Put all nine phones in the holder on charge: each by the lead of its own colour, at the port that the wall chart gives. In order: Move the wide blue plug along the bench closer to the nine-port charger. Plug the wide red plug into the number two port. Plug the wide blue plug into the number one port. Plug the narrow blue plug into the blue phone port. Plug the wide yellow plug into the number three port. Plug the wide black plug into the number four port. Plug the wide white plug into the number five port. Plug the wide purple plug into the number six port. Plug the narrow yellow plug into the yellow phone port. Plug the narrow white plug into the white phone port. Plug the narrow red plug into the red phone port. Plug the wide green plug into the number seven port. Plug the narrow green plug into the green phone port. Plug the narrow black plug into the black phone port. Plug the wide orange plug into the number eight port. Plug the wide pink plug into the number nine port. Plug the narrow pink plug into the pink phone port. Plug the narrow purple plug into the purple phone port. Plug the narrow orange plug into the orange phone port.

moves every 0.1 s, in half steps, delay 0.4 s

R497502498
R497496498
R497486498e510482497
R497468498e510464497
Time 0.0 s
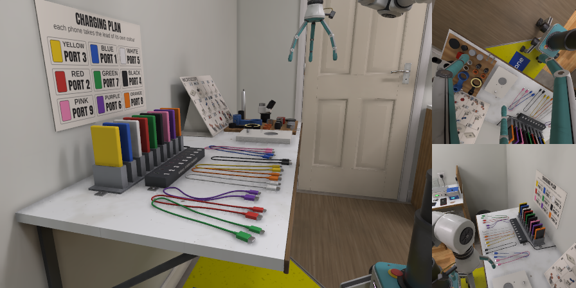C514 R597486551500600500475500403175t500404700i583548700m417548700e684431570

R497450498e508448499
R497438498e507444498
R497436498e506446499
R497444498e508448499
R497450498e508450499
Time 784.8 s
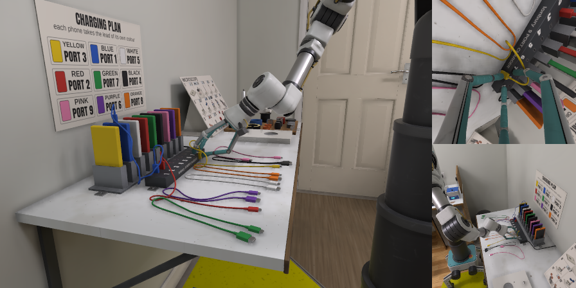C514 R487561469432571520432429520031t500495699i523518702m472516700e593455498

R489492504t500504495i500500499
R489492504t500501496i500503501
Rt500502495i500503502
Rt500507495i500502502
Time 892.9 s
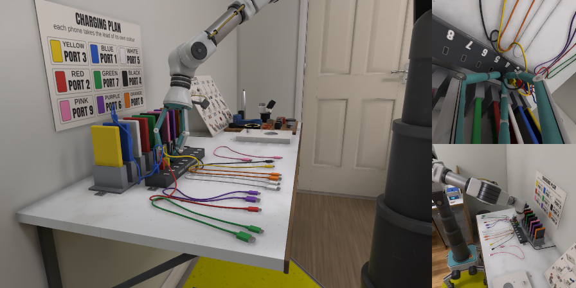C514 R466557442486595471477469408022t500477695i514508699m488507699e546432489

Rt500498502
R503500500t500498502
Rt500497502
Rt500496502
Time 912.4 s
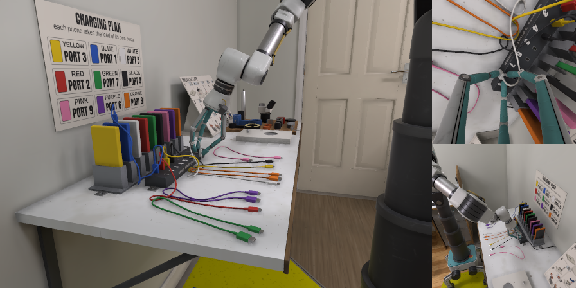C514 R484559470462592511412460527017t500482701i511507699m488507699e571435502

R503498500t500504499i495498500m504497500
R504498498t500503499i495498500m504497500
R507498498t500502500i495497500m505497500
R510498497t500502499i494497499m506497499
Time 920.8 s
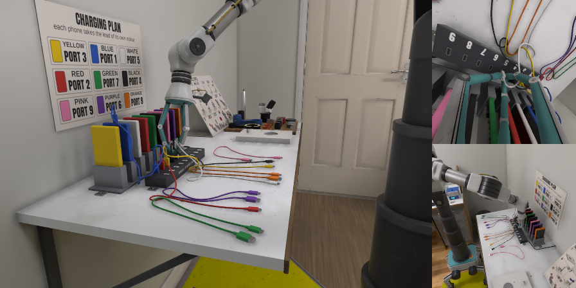C514 R468555449490596475472473408000t500489697i503503700m497503700e544426489

R503514502499494494500
R502516504498492493500
R504518505495492494500
R508518506496498499500
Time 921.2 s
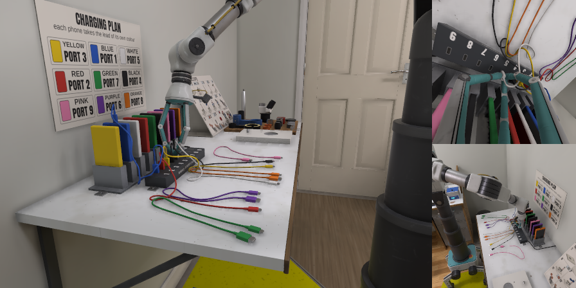C514 R468555449490596474473473408000t500489697i503503700m497503700e544426489

R512516504498506506500
R516516502504512511500
R516514499508514509500
R512514497509512504500e502504501
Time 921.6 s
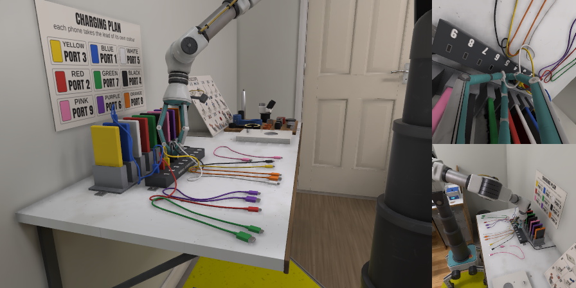C514 R467555450494596472476471407000t500490696i503503700m497504700e543428487

R507514498507510498500e498514493
R504514501502502494500
R505514504499496492500
R505514504496492495500
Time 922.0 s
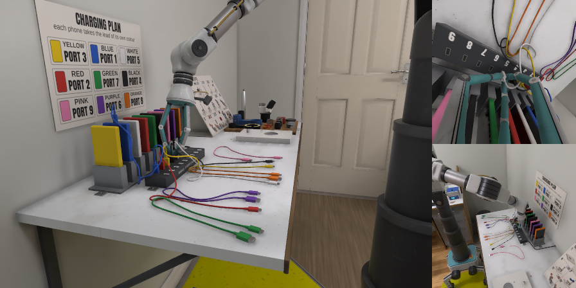C514 R468555449487596476471473408000t500490696i503504700m497504700e545426490

R506514505497494498500
hold
hold
hold
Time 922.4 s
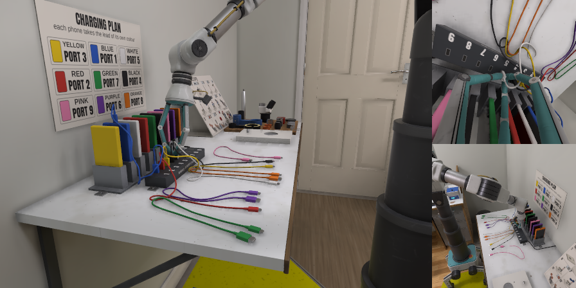C514 R468556449490596476471474408000t500490696i503503700m497504700e545428489

R508512503
R509514502
R509516502
R509516502
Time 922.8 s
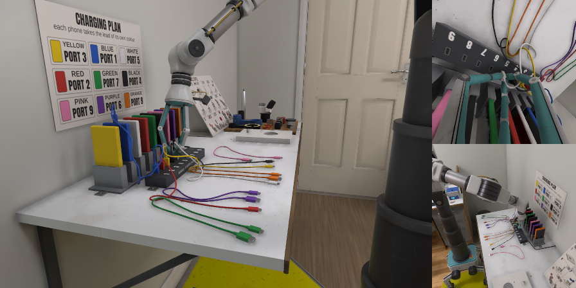C514 R468556449490596475472473408000t500490696i503503700m497504700e545428489

hold
hold
R508518503
R508520503
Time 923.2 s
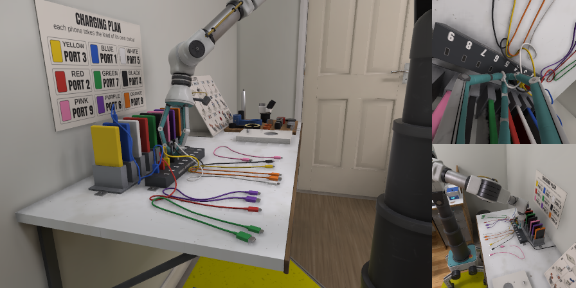C514 R468556449490596475472473408000t500490696i503504700m497504700e545428489

hold
hold
Rt500533485
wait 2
R508516503
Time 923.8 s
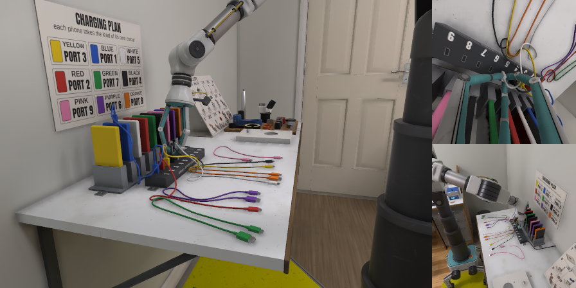C514 R468557449490596475472473408000t500491695i503504700m497504700e545429489

R506510502
R506506502
R504502501
R503498502
R503496502
R503496502
hold
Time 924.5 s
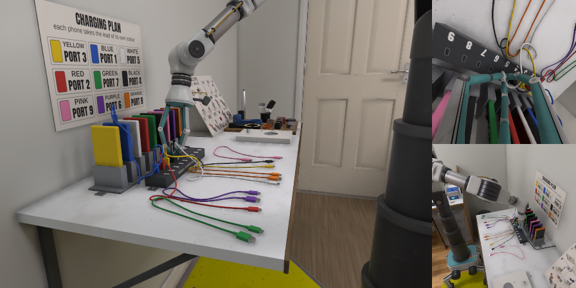C514 R468556449490596475472473408000t500490695i503504700m497504700e545429489

hold
R502500501
R502502501
R502504501
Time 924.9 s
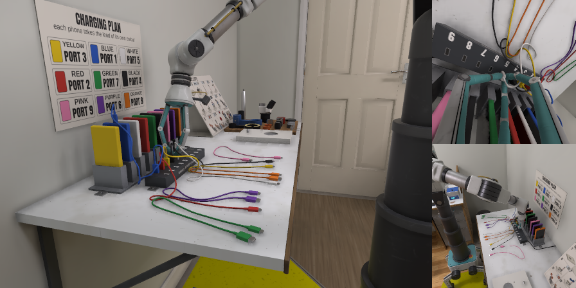C514 R468556449490596475472473408000t500490696i503503700m497503700e545428489

hold
hold
Rt500505498i477485486m522486487
Rt500490500i511505499m488505500
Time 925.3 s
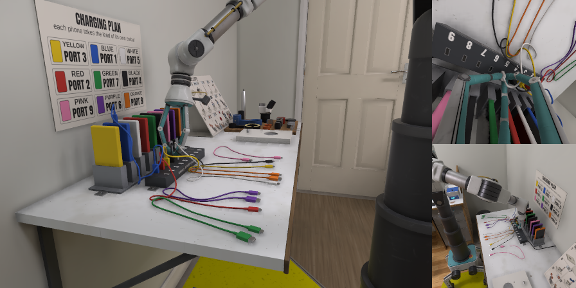C514 R468556449490596475472473408000t500490696i503503700m497503700e545428489

Rt500487500
Rt500489500i511506501m489506501
Rt500499501i507504501m494503501
Rt500503502i503502500m498501500
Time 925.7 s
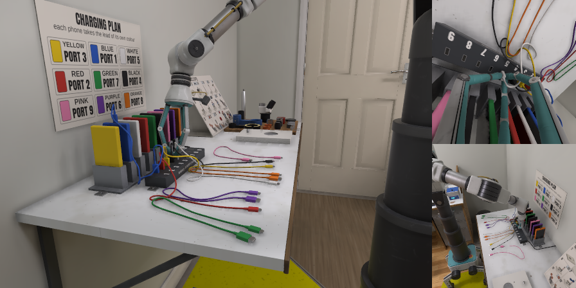C514 R468556449490596475472473408008t500484696i506504698m493505699e545429489

Rt500503503
Rt500500502
Rt500499501
hold
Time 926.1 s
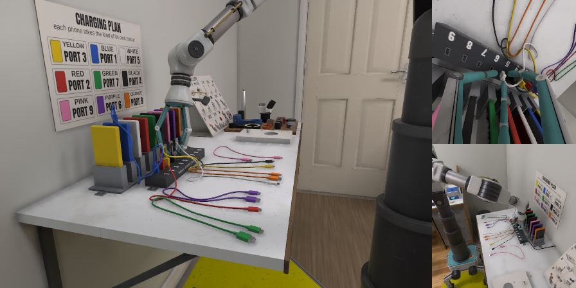C514 R468557449490596475472473408025t500479698i516509699m484509700e545429489

hold
R504488501
R504476501
R503468502
R503466502e501480506
R506458505e501474508
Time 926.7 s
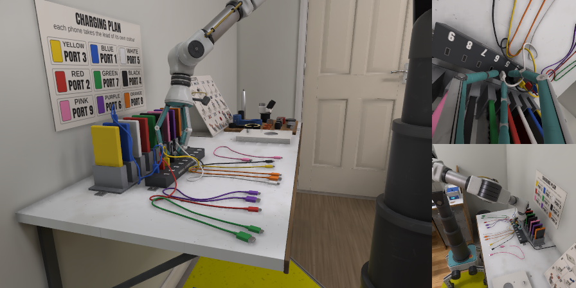C514 R468556449490596475472473408025t500478699i516509699m484509700e545428489

R510446507e509466514
R514438511i499500500e516462519
R514438511
R510456510
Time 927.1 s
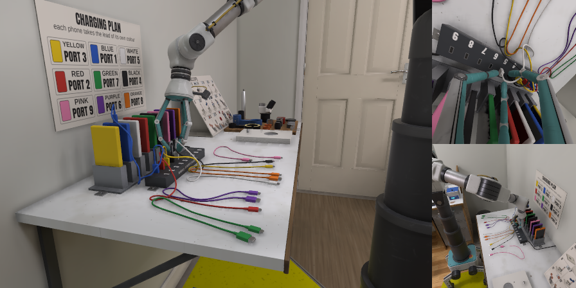C514 R468550450490596475472473408026t500478699i516509699m484509700e546424491

R506478505498498499500
hold
hold
hold
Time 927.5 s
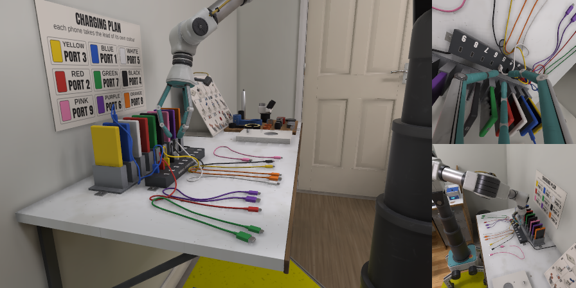C514 R470539451490596475472473408025t500478699i515509699m484509700e550418495

Rt500512500
Rt500512501
Rt500512500
hold
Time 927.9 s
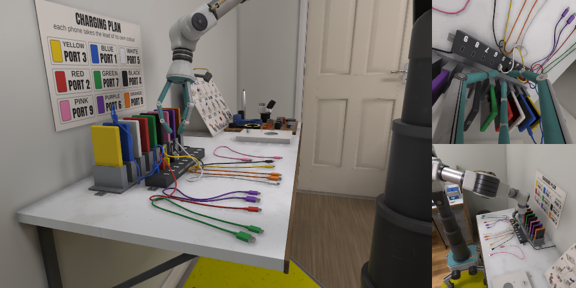C514 R470539451491596475472473408025t500479699i515509699m484509700e550418495

hold
hold
hold
hold
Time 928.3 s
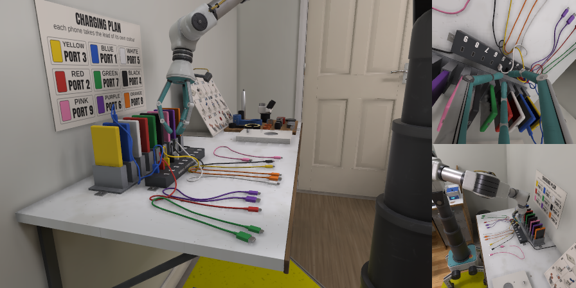C514 R470539451491596475472473408015t500494699i515509699m484509700e550418495

hold
R514496488503514492500
R528492476508526483500
R536488465511536476500
R538486463512540474500
R538488463512540474500e459482472
R538490463513540472500
R536492462513538472500
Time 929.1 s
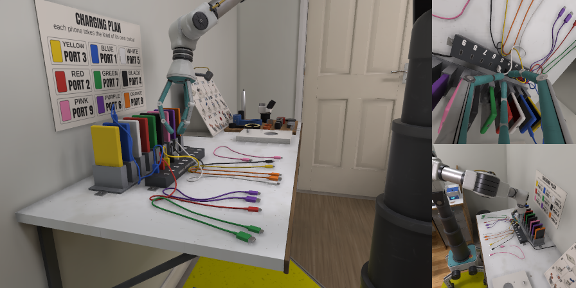C514 R473538448495598479460479411015t500494699i515509699m484509700e549416494

R537494460513538472500
R536498459512538474500
R537502458512540474500
R536504455510540473500
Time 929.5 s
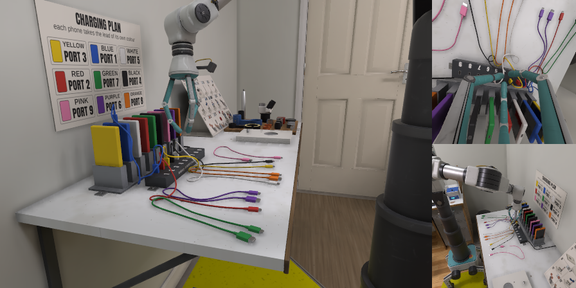C514 R479536443505599485440491421015t500494699i515509699m484509700e543412490

R535508454510540473500
R533510452510538473500e458514453
R534512451512538474500e457514450
R533514450512538474500e460518450
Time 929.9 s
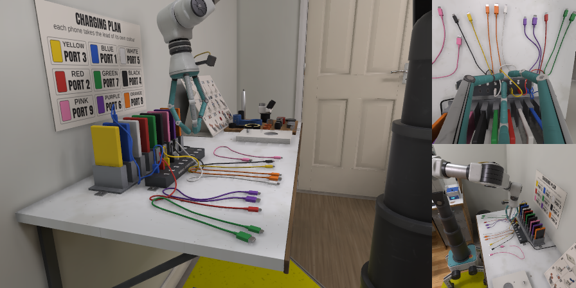C514 R486536436518598489423507437015t500494699i515509699m484509700e537412485

R534516448512540474500e461524448
R533518450512540474500
R533518450512540474500
R534520451512538474500
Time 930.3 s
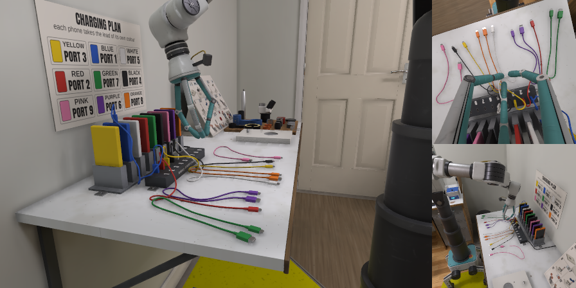C514 R492537428531595490413524458015t500494699i515509699m484509700e530414478

R534520451510538473500
R536520449510538473500
R537524448510540473500
R540530447512540474500e484542458
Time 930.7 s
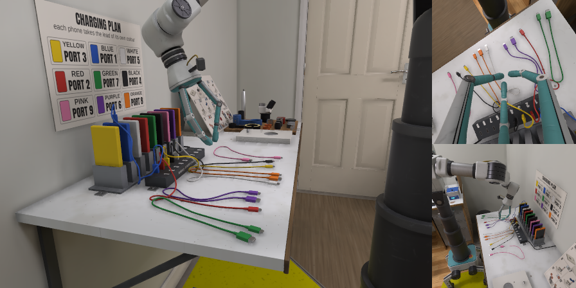C514 R498539418543589488411541481015t500494699i515509699m484509700e526418470

R543540450512538474500e487546458
R546554452511534478500e490554457
R550566457509530482500e498562463
R550578463505522486500e504568465
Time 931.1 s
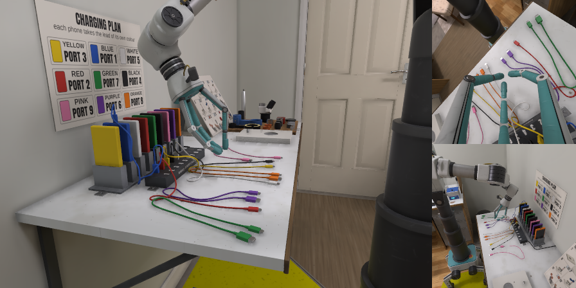C514 R505543409554582482417556505015t500494699i515509699m484509700e523425464

R548580473504516491500e507566468
R533558482
R518530493501504498500
hold
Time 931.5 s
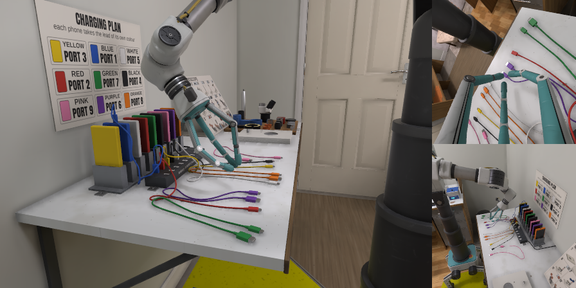C514 R514553399561575475429566526015t500494699i515509699m484509700e522434459

hold
hold
R503510492500494500500
R504520485500490500500
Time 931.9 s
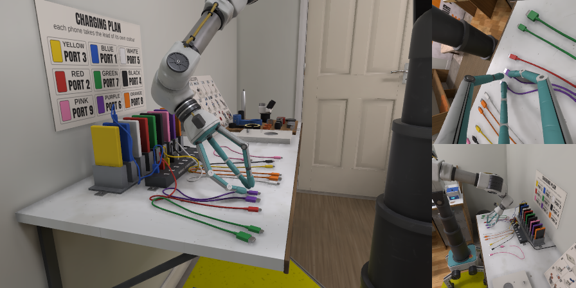C514 R517560397562574474432567529015t500494699i515509699m484509700e523439456

R503526482500488500500
R501524488
R501516496
R504510501
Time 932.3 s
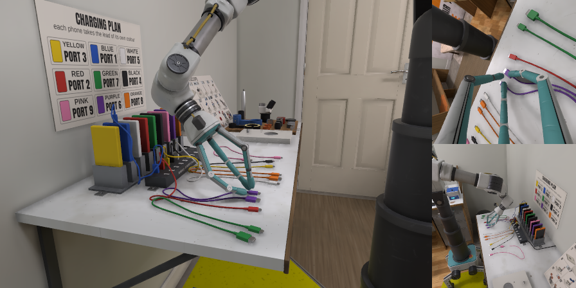C514 R518562395563574476431567526015t500494699i515509699m484509700e523441454

R503504502
Ri501500501
Rm500501500
Ri495497501m506498501
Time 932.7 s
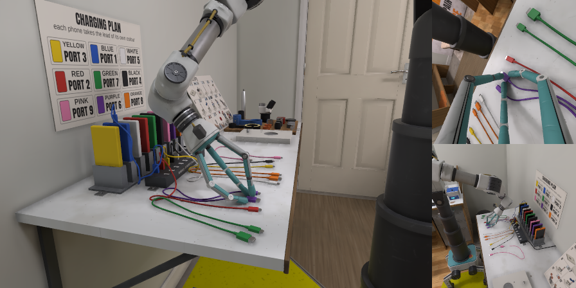C514 R518565394563574477430567525014t500494699i515508699m485508699e522444451

Ri495498501m506499501
Ri494499501m506499501
Ri491499500m508499500
Ri489499498m510498499
Ri487500496m512498497
Ri488502496m512500496
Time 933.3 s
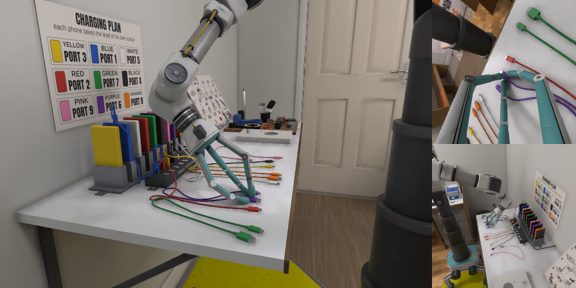C514 R518565394563574478430567525010t500494699i513506702m488506701e522444451

Ri489503496m511502496
Ri488504496m510503496
hold
hold
hold
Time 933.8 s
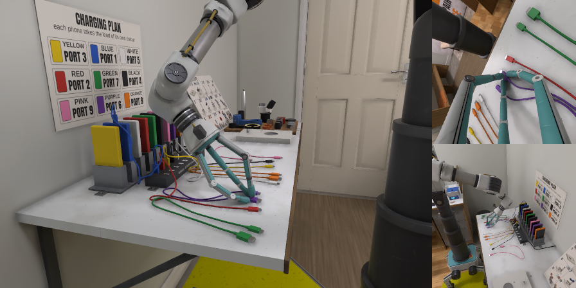C514 R518565394563574477430567525009t500494699i512506701m488506701e522444451

R500492503
R498482503
R495474504
R498474503
R500482503
hold
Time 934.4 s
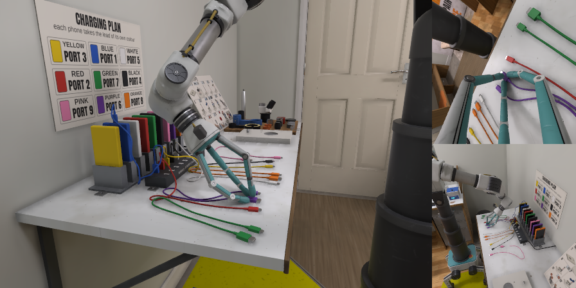C514 R518564394563574478430567525012t500494699i511510700m487509700e522443451

hold
R503500500
hold
hold
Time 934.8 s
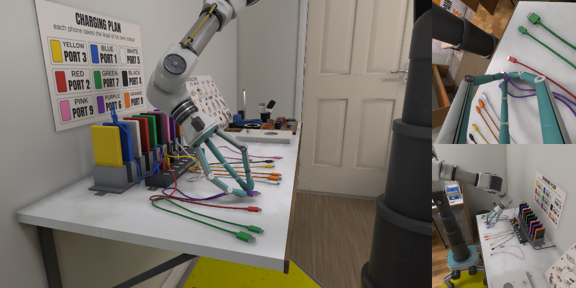C514 R517560395563574477430567525012t500494699i511510700m487509700e522440453

hold
R498484513505498516500e493460520
R494466528510498530500
R490452540513498542500e506408572
R492450544514500545500e527426585
R493454550514500545500e547450595
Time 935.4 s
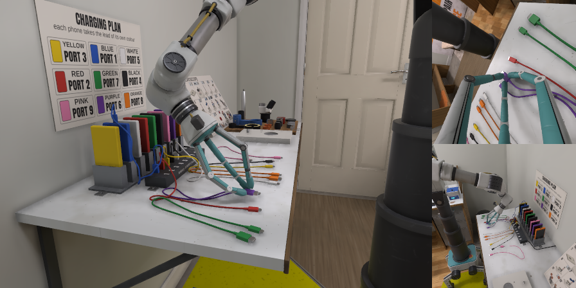C514 R517560395563574478430567525012t500494699i511510700m487509700e522439454

R491460558514500545500e559474594
R492470574514498545500e577494600
R490478587514498545500e585502596
R491486598512498544500e599518594
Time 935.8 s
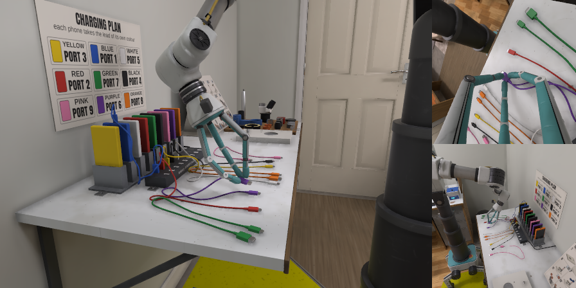C514 R513552403541590486415543529012t500494699i511510700m487509700e525424468

R489488604512500544500e601514585
R491492606512500544500e610522580
R490492607514500545500e615524571
R491496608515498544500
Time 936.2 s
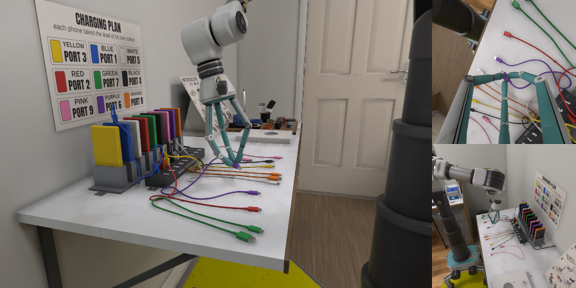C514 R509548417516599494406517531012t500494699i511510700m487509700e540424486

R490496607516498545500
R488504596515498546500
R485514584515500546500e601542528
R483524570515500546500
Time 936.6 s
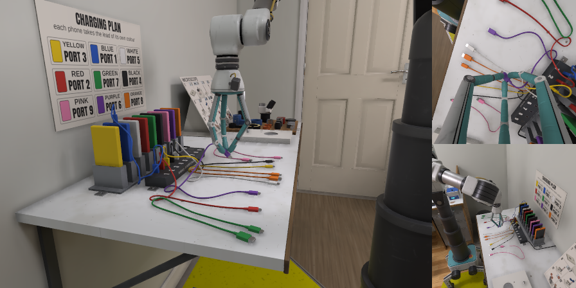C514 R506547434494600501405494531012t500494699i511510700m487509700e560428499

R481532558515500546500
R480538547515498546500
R478542539514498548500
R479546534514498545500
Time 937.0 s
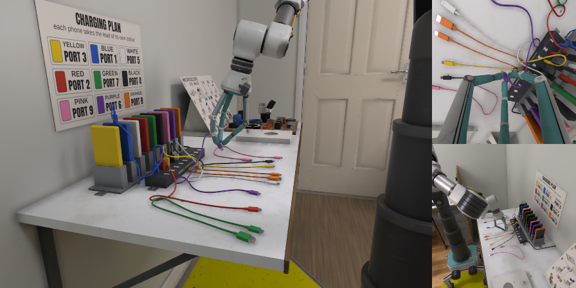C514 R502547451468594509410467529012t500494699i511510700m487509700e577433505

R478548529512498541500
R479546522508498529500
R480538513
R486524505
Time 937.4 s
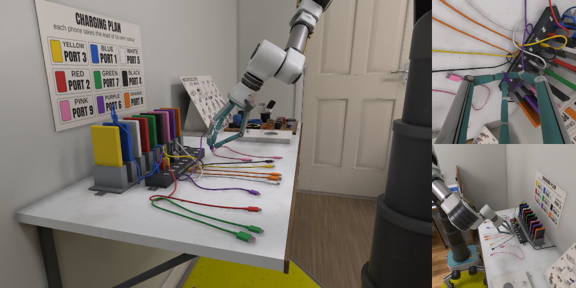C514 R496552460444581518423442525012t500494699i511510700m487509700e586443503

R493512502
Re490498497
hold
hold
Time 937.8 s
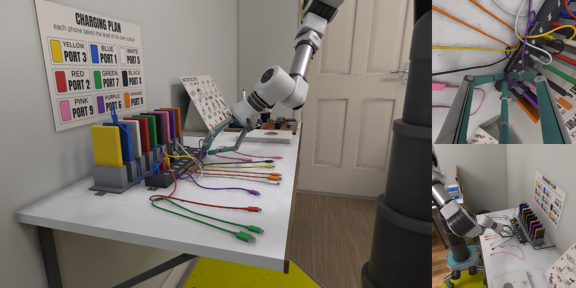C514 R492559463433571521432429521012t500494699i511510700m487509700e586450500

hold
hold
hold
R500502500
